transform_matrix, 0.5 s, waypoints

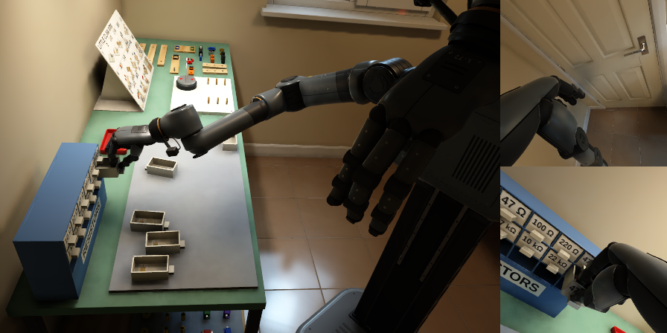R 593 -624 157, 30 -25 -92, 72 -58 39, 1, tips 16 38 124, 24 55 125, 6 56 126, -13 42 57. L 603 59 581, 0 0 -100, -100 0 0, 96, tips 17 13 122, 29 -106 123, 6 -107 125, -18 -107 121. Camera 923 182 812, -57 -55 -61, -75 65 11
right matrix: 0.630 0.715 0.303 0.593 0.777 -0.578 -0.249 -0.624 -0.003 0.392 -0.920 0.157; gripper: 0.001; thumb: 0.016 0.038 0.124; index: 0.024 0.055 0.125; middle: 0.006 0.056 0.126; ring: -0.013 0.042 0.057
left matrix: 0.000 -1.000 -0.002 0.603 -1.000 0.000 0.000 0.059 0.000 0.002 -1.000 0.581; gripper: 0.096; thumb: 0.017 0.013 0.122; index: 0.029 -0.106 0.123; middle: 0.006 -0.107 0.125; ring: -0.018 -0.107 0.121

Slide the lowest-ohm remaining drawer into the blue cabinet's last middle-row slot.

right matrix: 0.799 0.463 0.384 0.573 0.601 -0.602 -0.525 -0.609 -0.012 0.651 -0.759 0.169; gripper: 0.016; thumb: 0.017 0.030 0.123; index: 0.025 0.063 0.125; middle: 0.006 0.063 0.124; ring: -0.014 0.041 0.062
left matrix: 0.000 -1.000 -0.001 0.603 -1.000 0.000 0.000 0.060 0.000 0.001 -1.000 0.581
